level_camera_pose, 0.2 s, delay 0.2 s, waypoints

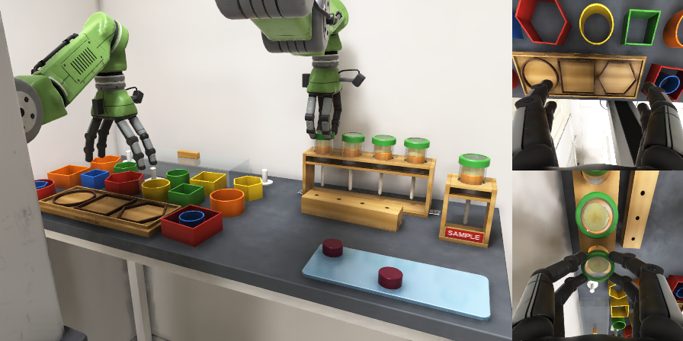R 156 222 962, 1 100 1, -44 1 -90, 30, tips 19 -22 145, 18 24 146, -18 24 146, -18 -23 145. L -303 249 866, 0 100 0, 90 0 -44, 126, tips 18 74 147, 18 -74 147, -18 -74 147, -18 74 147. Base. Camera 387, -1 31 95, 100 2 0
R539556491501600501456501410030t500500500i500500500m500500500r500500500 L424562467500600500590500456126t500500500i500500500m500500500r500500500 B500500500

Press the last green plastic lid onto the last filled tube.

R539556490500600500456501410016t499523491i501467485m501467485r501533486 L425562467 B499500500
